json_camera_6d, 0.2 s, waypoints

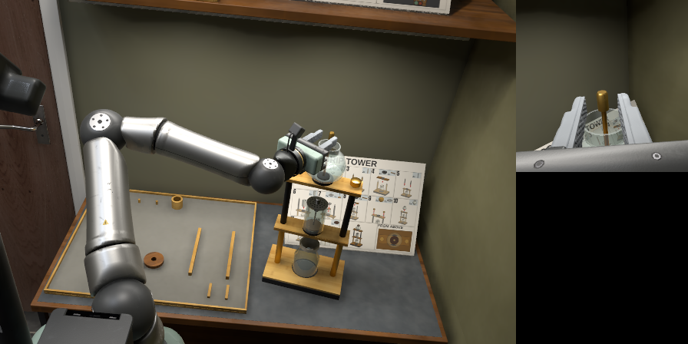R 163 -81 1210, 65 -40 65, 76 43 -49, 32. Base. Camera 1910, 8 -81 -59
{"arm": {"position": [0.163, -0.081, 1.210], "rotation": [0.083, -0.807, -0.584, 0.757, 0.432, -0.490], "gripper": 0.032}, "base": [0.000, 0.000, 0.000]}

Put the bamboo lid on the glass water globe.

{"arm": {"position": [0.148, -0.072, 1.193], "rotation": [0.083, -0.806, -0.586, 0.756, 0.434, -0.490], "gripper": 0.032}, "base": [0.000, 0.000, 0.000]}
